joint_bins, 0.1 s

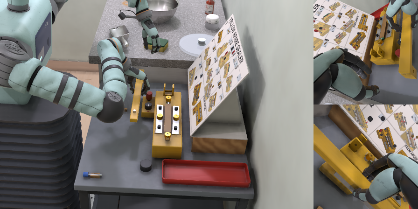R joints 72 19 -71 111 77 -130 142, 409 55 908, 0 0 -100, 100 0 0, 20, tips 13 23 104, 17 56 105, 3 56 105. L joints 63 88 -58 124 101 -53 23, 444 235 988, 0 0 -100, -71 71 0, 25, tips 13 -20 104, 18 -58 105, 4 -58 105. Torso joints 251. Base. Camera 491 -1170 1769, -1 80 -60, 100 4 4

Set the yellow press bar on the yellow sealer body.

129 139 136 129 129 135 114 17 128 128 128 128 128 128 128 128 128 128 128 128 128 128 128 128 78 128 128 128 128 128 128 128 128 128 128 128 128 128
